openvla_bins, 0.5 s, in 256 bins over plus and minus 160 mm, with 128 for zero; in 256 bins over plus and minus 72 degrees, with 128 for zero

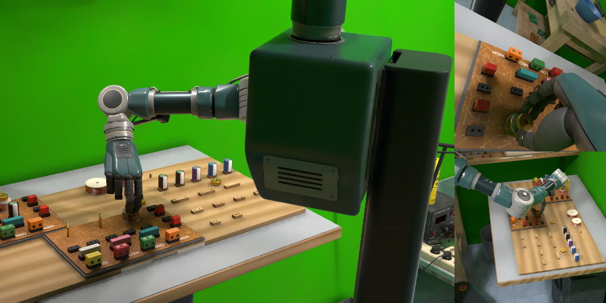R -209 114 1476, -5 93 36, 28 36 -89, 20, tips 15 26 125, 24 61 126, 6 61 126, -10 41 66, -22 39 60. Base. Camera 705, 4 -93 -36

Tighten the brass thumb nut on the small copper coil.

128 129 128 125 190 151 7 129 139 125 127 122 126 128 122 126 128 128 124 129 129 125 128 128 128
